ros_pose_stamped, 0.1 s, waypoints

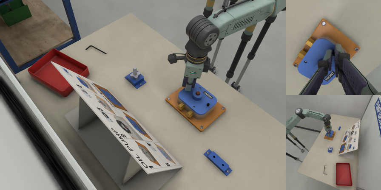R 740 278 80, 0 0 -100, -78 -63 0, 4. Base. Camera 1191 579 766, -36 -45 -82, -78 63 -1
pose: {position: {x: 0.7403, y: 0.2776, z: 0.0802}, orientation: {x: 0.903, y: -0.429, z: 0.000, w: 0.003}}
gripper: {position: 0.0043}
base: {forward: 0.0000, left: 0.0000, turn_left: 0.000}

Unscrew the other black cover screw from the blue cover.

pose: {position: {x: 0.7401, y: 0.2773, z: 0.0799}, orientation: {x: 0.902, y: -0.432, z: 0.001, w: 0.002}}
gripper: {position: 0.0000}
base: {forward: 0.0003, left: 0.0003, turn_left: 0.000}
